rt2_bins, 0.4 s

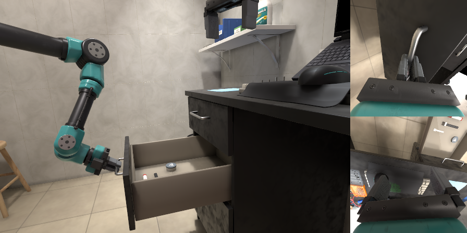R 660 -270 535, 0 0 -100, 0 100 0, 94. L 478 133 103, 80 -33 -51, 47 -19 86, 10. Camera 273 -581 428, 56 80 -20, 81 -58 -6

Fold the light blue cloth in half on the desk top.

0 133 134 126 128 124 128 109 128 128 128 128 128 128 255
